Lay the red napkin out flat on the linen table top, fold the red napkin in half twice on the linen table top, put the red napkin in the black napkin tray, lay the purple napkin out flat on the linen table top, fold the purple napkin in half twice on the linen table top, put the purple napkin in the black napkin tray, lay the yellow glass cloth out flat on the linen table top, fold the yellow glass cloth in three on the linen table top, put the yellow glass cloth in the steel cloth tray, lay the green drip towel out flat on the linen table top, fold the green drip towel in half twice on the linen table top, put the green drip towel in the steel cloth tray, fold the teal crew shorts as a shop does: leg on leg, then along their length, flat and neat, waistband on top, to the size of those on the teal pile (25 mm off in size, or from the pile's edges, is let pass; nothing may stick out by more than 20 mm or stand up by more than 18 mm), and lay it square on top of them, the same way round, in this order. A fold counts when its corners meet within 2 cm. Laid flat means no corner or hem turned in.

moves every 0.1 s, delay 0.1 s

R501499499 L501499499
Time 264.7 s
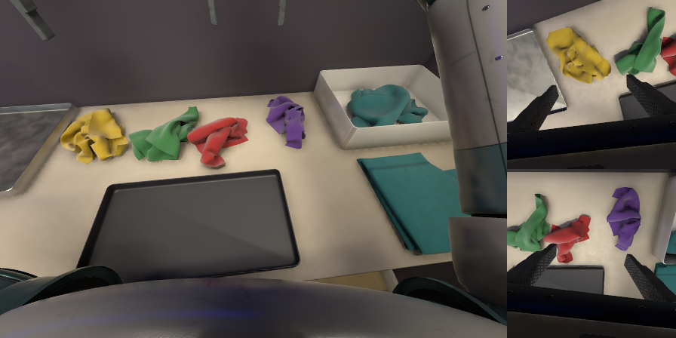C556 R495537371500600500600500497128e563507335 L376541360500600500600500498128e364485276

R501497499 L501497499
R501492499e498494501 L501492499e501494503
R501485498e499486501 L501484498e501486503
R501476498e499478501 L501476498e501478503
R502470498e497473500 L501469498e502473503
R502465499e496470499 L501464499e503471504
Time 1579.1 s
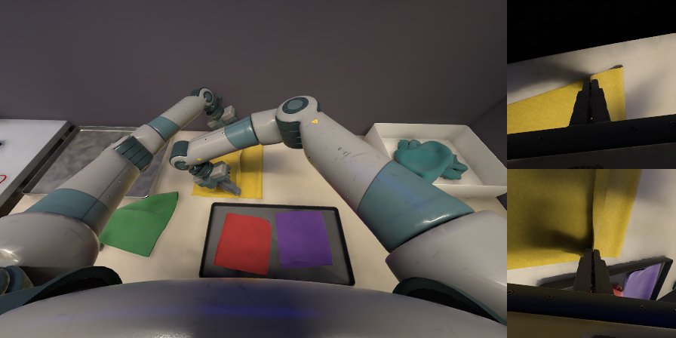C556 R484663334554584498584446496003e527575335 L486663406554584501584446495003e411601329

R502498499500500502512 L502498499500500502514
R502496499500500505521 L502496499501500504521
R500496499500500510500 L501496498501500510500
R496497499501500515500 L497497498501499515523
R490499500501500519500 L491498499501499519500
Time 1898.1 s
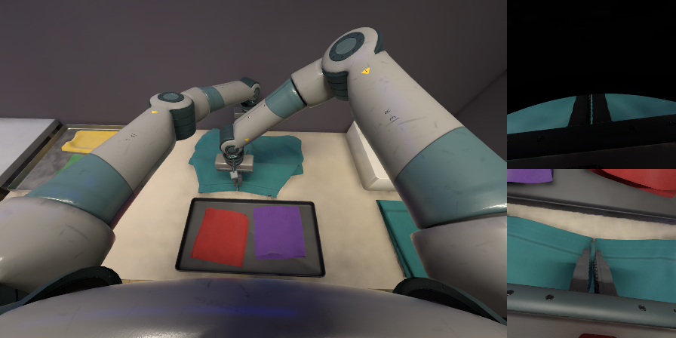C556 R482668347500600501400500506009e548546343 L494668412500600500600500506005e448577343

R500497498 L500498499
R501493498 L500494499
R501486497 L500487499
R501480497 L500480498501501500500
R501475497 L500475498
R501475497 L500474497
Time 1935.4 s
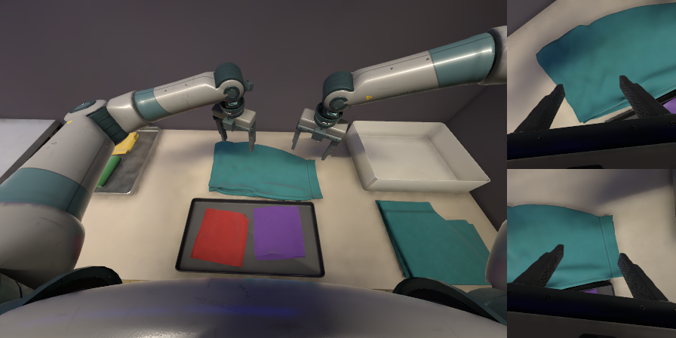C556 R548631361500599514593505463102e619527322 L483631371500599513593505463103e403578336

R489497520501477497503e483499511 L486498530500477496500
R491498518501480497500 L488499526500480497500
R492498514500485498500 L490499520500484498500
R495498508500491499500 L494499511
L497499505501495499505
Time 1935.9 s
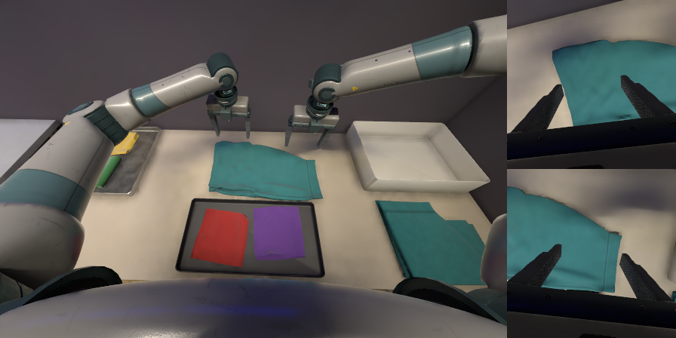C556 R545631369501599514600500493110e613527326 L478631383500599513600500493108e403579336

hold
L500498499501500500497
hold
L499499499
hold
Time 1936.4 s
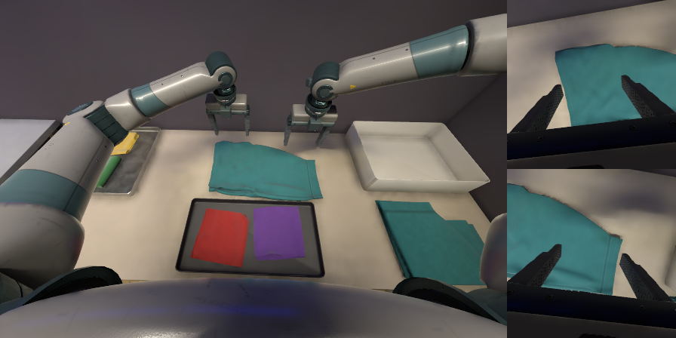C556 R544630370500599514600500496110e613527326 L477631384500599514600500497110e402579336

hold
R502500498501498500504 L497500496500503499500
R504501497502496501500 L493501493500507497503
R507502496503493502500 L488503489500513495500e475502490
R509502495504491504500 L484505485500518494500
R511503495504490504500 L482506483500521493500
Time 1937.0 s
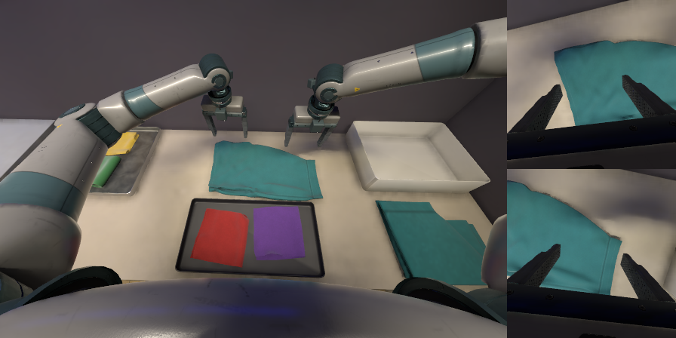C556 R545631369498599516600502502114e615527325 L475632382505599514599497488113e398579334

R511504495504490505500 L482507482500521492503
R512506494504490504505 L482508482500521492500
R511506494505489504503 L483509482500522492500
R511506495505489504500 L483509482500522493500
R510507494504489505500 L483508481500522493503
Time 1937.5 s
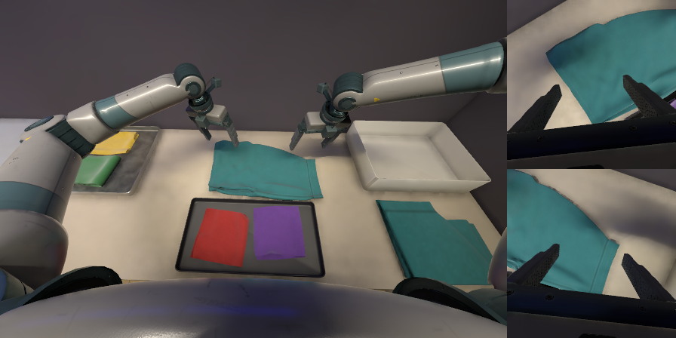C556 R550632368489597521598507517117e625531318 L467635375519598510590487458116e383581326

R510507495504489505500e520509485 L484508481499522493500
R510507494504489504503 L484509481499522492500
R510507495505490504500 L485509482500521492500
R510508495506490504500 L485510482502521492500
R510508496507490504500 L486509483505520491500
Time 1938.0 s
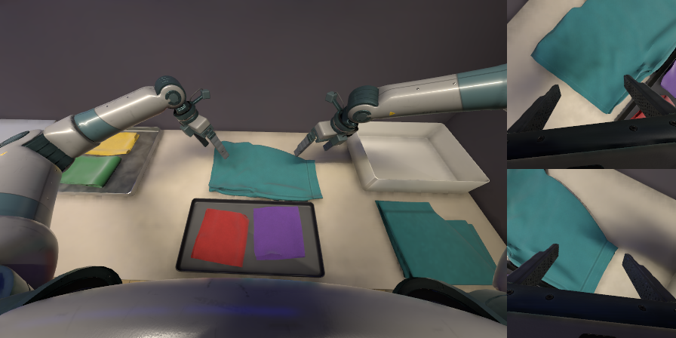C556 R554637366479595525594512532120e634535312 L461640368532595502570478432119e373584316

R510509496509490503500e522521479 L487509484508519490504
R510509496510491503500e523527477 L488510485509517489500
R510510496511491503500 L488511485510517489500
R511510497511492503500 L489511485511517489497
R511511497511491503500 L489512485511517489500
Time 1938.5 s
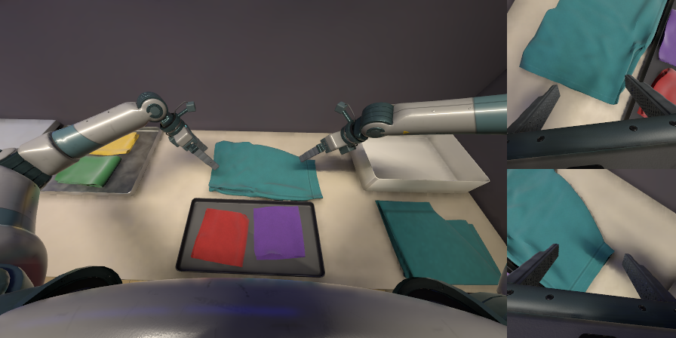C556 R559641365471590533588511547120e643544303 L456644362545589502546478414121e362587305

R510512497511491503500 L489512485511517489500
R509512497511491503500 L489512485511517489500
R509513497512491503500 L490512485511517489500
R509514497511491503500 L490513485511517489500
R509515497511491503500 L490513485511517488500
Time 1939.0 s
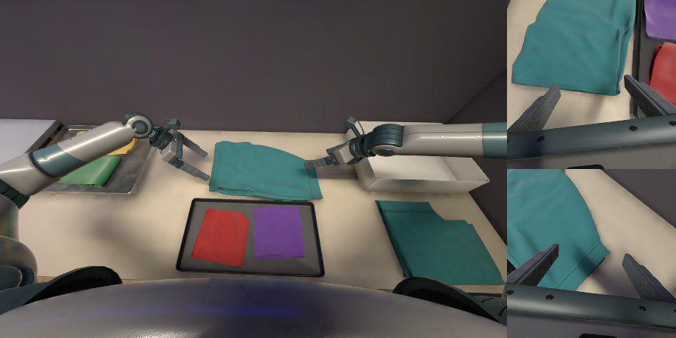C556 R563646364462582543580506559120e650551294 L452650356559581502521488403120e355590293

R508514498511492503500 L491513486510517489500
R507513498510493502500 L492512487509514490500
R506509498508494502500 L495509490507511493500
R504506499 L497505493504507495500
hold
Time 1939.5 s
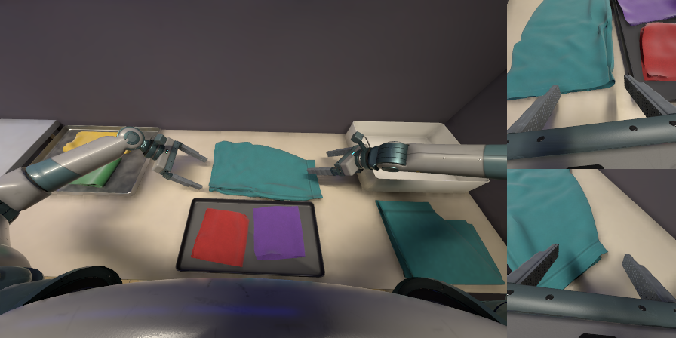C556 R566652364455575549573500568120e654558286 L448655351570572499499499400120e351593284

L499500498501501499500
hold
hold
L500499499
hold
hold
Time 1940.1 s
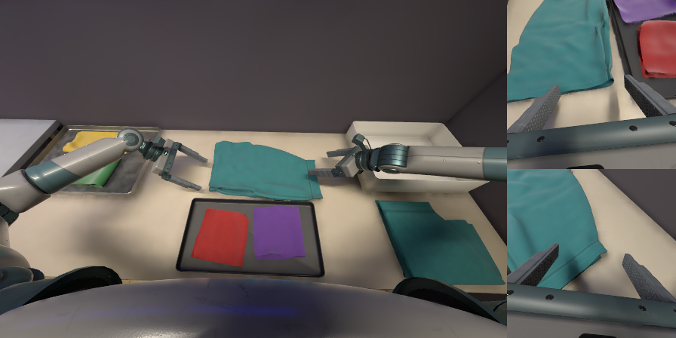C556 R566652364454574549573500568120e654559286 L448655351571571498497500400120e351593283

L502500499
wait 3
L500499499
hold
hold
R499500494501500501500 L500499510
R499501489502499502500 L501500522
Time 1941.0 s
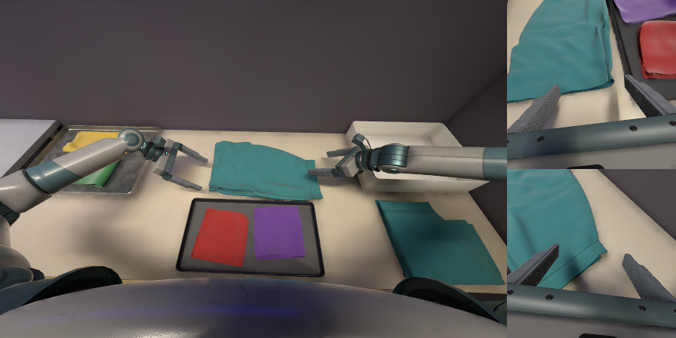C556 R566652364454574549573500568120e654559286 L449655351571571498497500400120e351594284

R499503481503498503500 L502500539500500499500
R499505477505497504500 L503501551500500498500e527512536
R499506473505496505500 L504502559500500498500
R498506472505496505500 L504502562500500498500
R498506471505496505500e509521468 L503501563500500498500
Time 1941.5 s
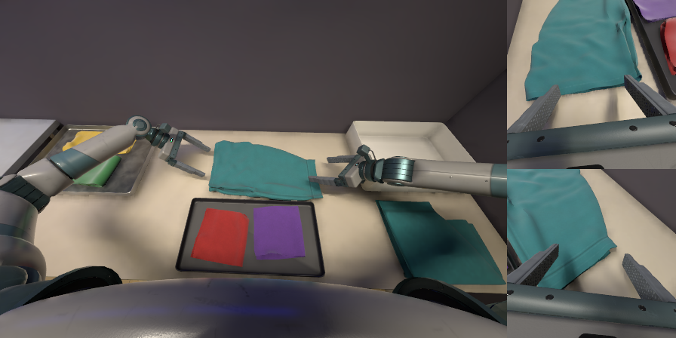C556 R565654356449569551570500571120e657563278 L449656369572569498497500400120e359597294

R497506471506496506500 L503502561501500498500
R498506475505497505500 L502502552
R499504481504497504500 L502502540501499499500
R499501488 L501501525
hold
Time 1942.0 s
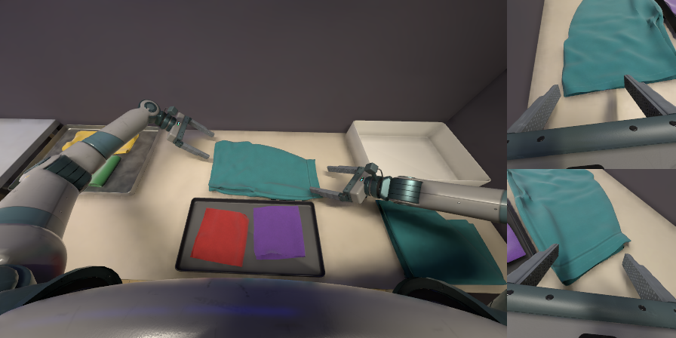C556 R565656346442562553567500574120e660570266 L450656391574567497497500400120e375599310

hold
hold
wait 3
R499500500
R499501500
hold
